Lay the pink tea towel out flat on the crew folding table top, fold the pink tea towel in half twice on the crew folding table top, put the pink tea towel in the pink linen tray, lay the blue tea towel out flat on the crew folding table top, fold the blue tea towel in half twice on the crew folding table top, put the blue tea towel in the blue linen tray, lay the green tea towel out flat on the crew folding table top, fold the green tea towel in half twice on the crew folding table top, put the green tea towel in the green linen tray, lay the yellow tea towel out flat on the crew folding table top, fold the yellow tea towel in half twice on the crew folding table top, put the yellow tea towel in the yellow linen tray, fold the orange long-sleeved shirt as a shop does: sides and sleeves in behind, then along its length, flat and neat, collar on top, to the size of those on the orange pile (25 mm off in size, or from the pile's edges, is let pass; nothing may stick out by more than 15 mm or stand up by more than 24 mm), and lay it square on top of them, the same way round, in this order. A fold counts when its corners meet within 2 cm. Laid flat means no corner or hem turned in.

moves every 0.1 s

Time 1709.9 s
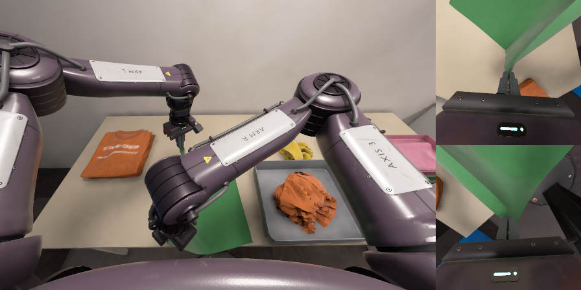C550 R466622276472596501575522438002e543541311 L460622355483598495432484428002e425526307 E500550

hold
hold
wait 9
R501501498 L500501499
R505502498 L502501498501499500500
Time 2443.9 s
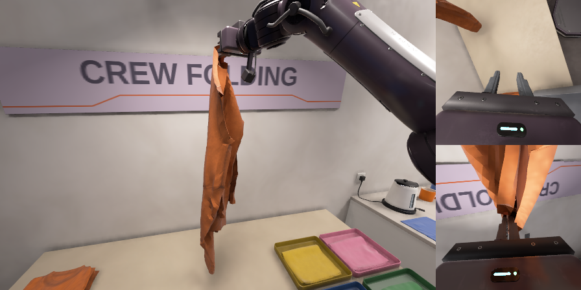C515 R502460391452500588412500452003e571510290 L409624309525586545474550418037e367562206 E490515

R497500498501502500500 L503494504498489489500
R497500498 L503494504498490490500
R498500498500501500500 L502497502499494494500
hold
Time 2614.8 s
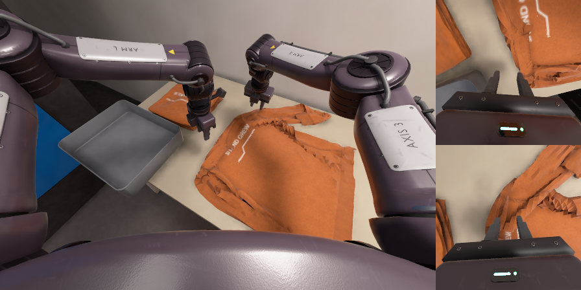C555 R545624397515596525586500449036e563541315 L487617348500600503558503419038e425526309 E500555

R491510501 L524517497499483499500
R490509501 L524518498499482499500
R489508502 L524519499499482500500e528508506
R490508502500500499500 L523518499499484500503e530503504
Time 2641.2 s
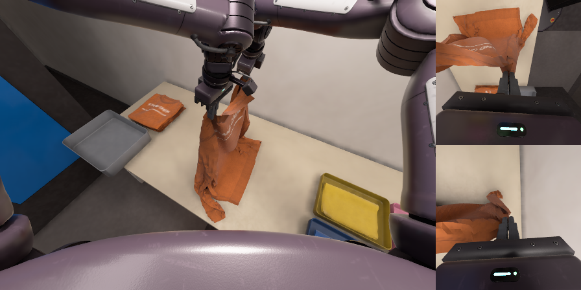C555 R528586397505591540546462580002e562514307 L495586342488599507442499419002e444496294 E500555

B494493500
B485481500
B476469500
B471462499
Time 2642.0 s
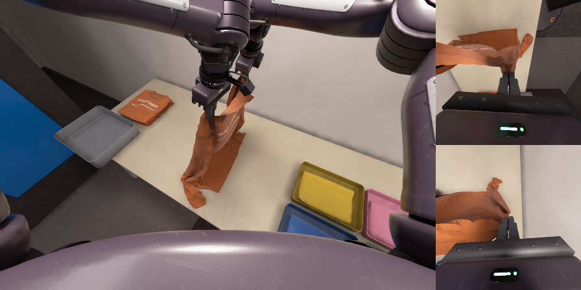C555 R524586397504591541546462580002e554513306 L491586342487599508442499419002e434496293 E500555

hold
hold
hold
hold
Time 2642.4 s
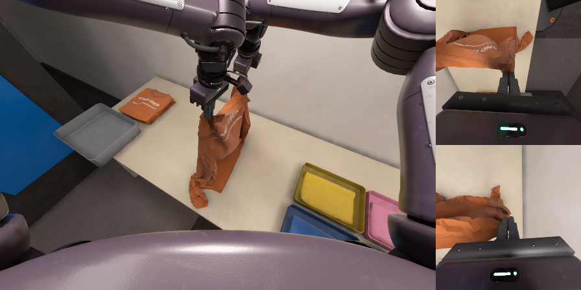C555 R526587396506592540545462581002e561513304 L493586341489599507442499418002e441496291 E500555

hold
hold
hold
hold
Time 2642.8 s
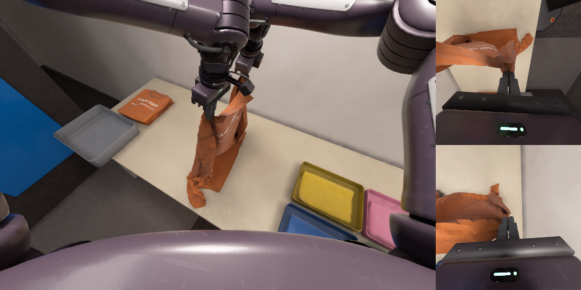C555 R525586396505591540546462580002e557513305 L492586341488599507442499419002e437496292 E500555

hold
L499501497
hold
R503499498 L502499497
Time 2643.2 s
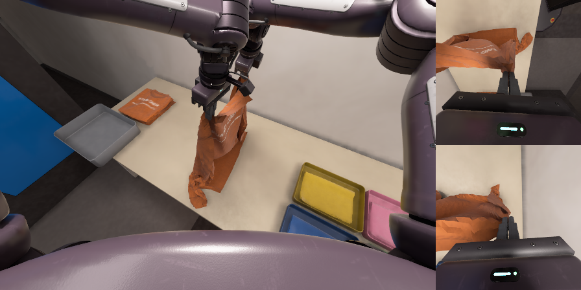C555 R526586396505591540546462581002e559513305 L493586341488599507442499419002e439496292 E500555

R500497499 L499497499
R497493500 L496494499
R495484500 L494486498
R496477500 L495478498
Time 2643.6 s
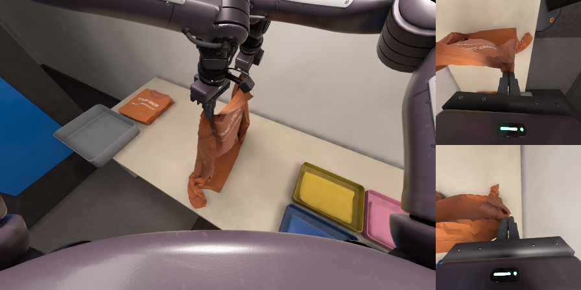C555 R526583396505591540546462581002e558512304 L492583341488599507442499419002e438494290 E500555

R497473500 L496474497
R498472501 L497473497
R498472501 L496472498
R498473501 L495472499e520488484
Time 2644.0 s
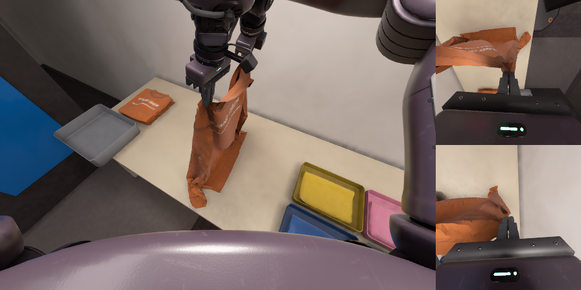C555 R525571397505591540546462581002e553508303 L492571341488599507442499419002e439490286 E500555

R497472501 L495473499e523486481
R497471500 L495473498e523489484
R498472501 L495474497
R498476501 L495477497
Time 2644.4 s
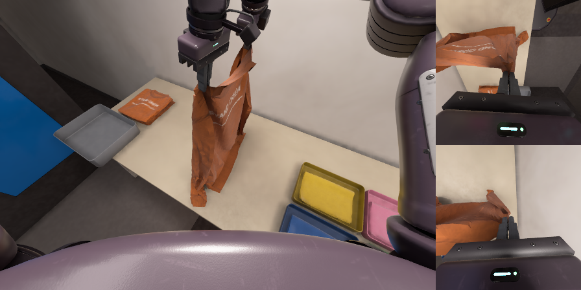C555 R525558398505591540546462581002e546506301 L490559341488599507442499419002e442484278 E500555

R498484501 L496484498
R499490501 L497490498
R499496501
hold
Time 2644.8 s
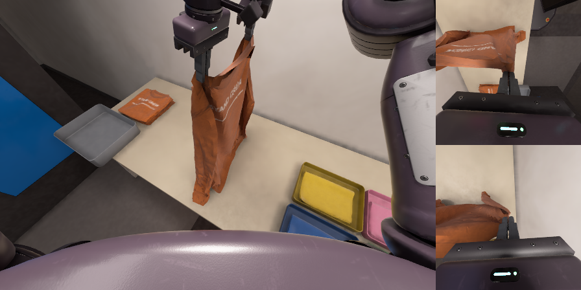C555 R525553399505591540546462581002e541507300 L490554341488599507442499419002e445483275 E500555

hold
hold
L497500498
hold
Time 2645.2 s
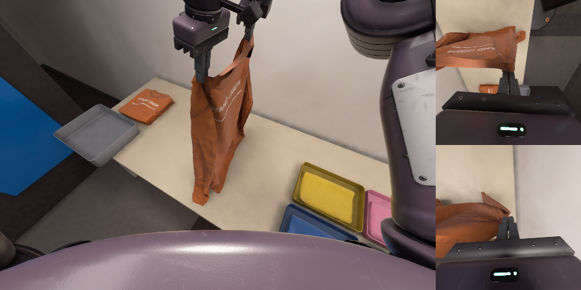C555 R525554399505591540546462581002e541507300 L490554341488599507442499419002e444483275 E500555

R499499497
R499498496
R500498496
hold
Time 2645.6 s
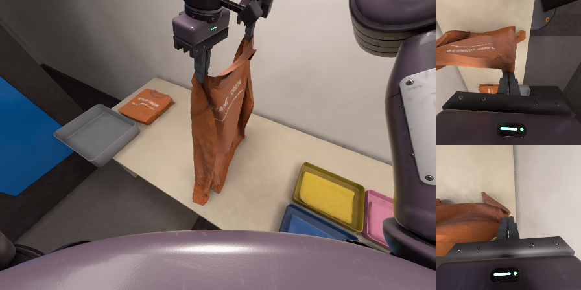C555 R525553398505591540546462581002e542506300 L490553341488599507442499419002e445483275 E500555

R498499498
hold
hold
hold
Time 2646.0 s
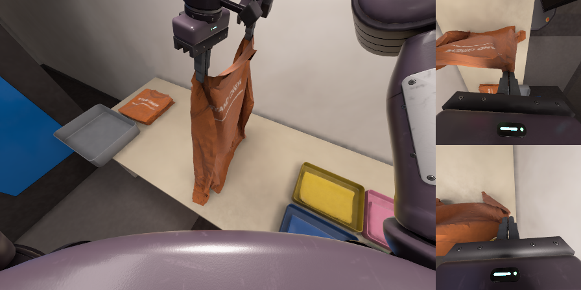C555 R525553398505591540546462581002e542506300 L490554341488599507442499419002e444483275 E500555

hold
hold
hold
hold
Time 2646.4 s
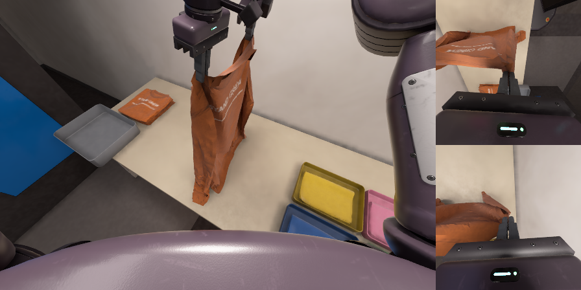C555 R525553398505591540546462581002e542506300 L490554341488599507442499419002e444483275 E500555

hold
hold
hold
hold
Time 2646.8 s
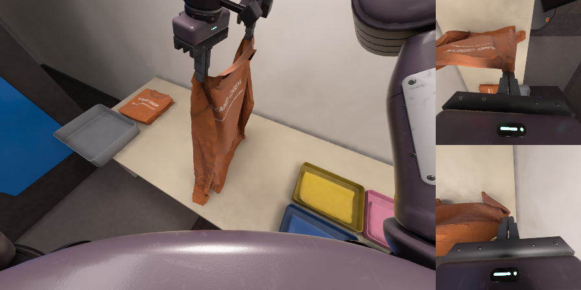C555 R525553398505591540546462581002e542506300 L490554341488599507442499419002e444483275 E500555

hold
hold
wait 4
R498499498500498499500 L498500498500502500500
R499499498500496498500 L498499498500504500500
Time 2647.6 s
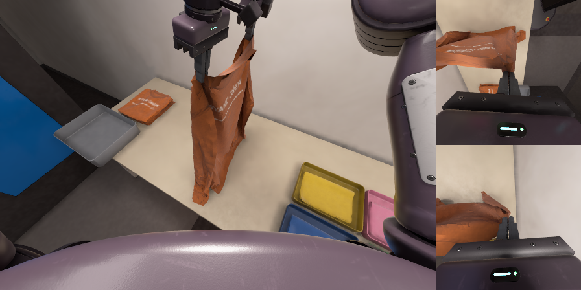C555 R525553398505591540545462581002e542506300 L490553341488599507441499419002e444483275 E500555

R499498499500492497500 L498498498499508501500
R499496499500489495500 L498497498499513501500
R499496498499487494500 L499496498498515501500
R498496498499485493500 L498496498498516501500
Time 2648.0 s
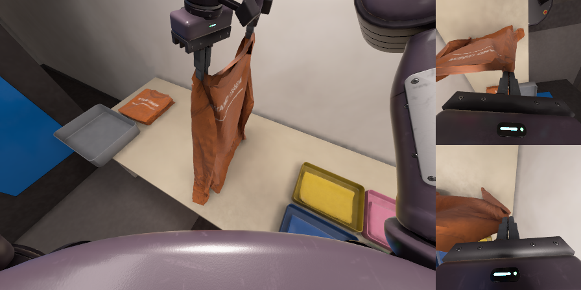C555 R525552398505592540529460587002e542505299 L490552341488599507428496431002e446482273 E500555

R498495498499485493500 L498496498498516501500
R498495498499485493500 L498497498498516501500
R497495499500485494500 L498496498498516501500
R497495498500485494500 L499496498499516501500
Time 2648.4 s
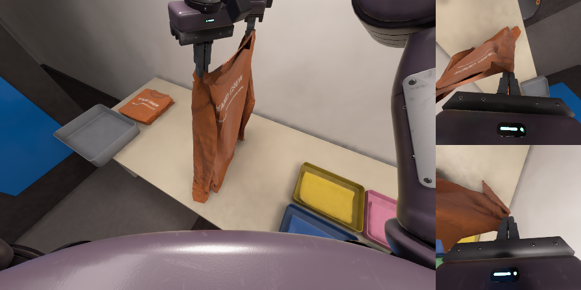C555 R525550398505592540504460591002e541503297 L490550341488599507413493450002e448481271 E500555

R499495498499485493500 L499496498499516501500e516502500
R499495498499485493500 L498496498498516501500e516503501
R497496499500486494500 L497496499498516501500e517503501
R497496499500487494500 L497497499498514501500e516503502
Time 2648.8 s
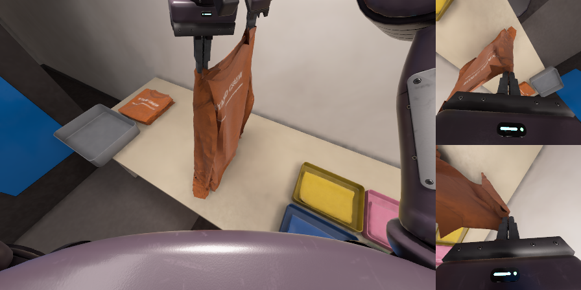C555 R525548398505592540480462590002e540501296 L490548342488599507404491473002e449480270 E500555

R499497499500491496500 L498498498499510501500e515503503
R499498499500494498500e505503504 L498499497500506501500
hold
L498500498
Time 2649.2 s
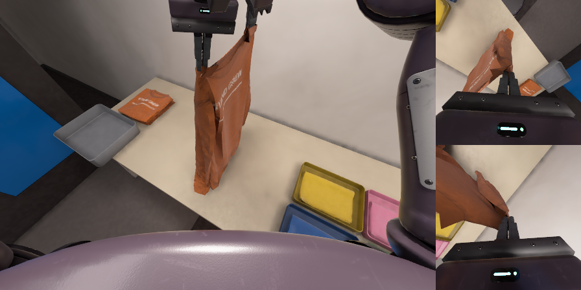C555 R525547398504592540469463588002e540501296 L490547341488599508402489483002e450480269 E500555

R498499498
R498499498500500499500
hold
hold
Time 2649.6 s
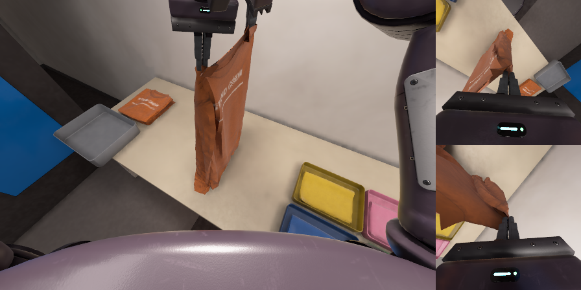C555 R525547398505592540469463588002e539501296 L490547342488599508402489483002e450480269 E500555

hold
hold
B503505499
B507512499
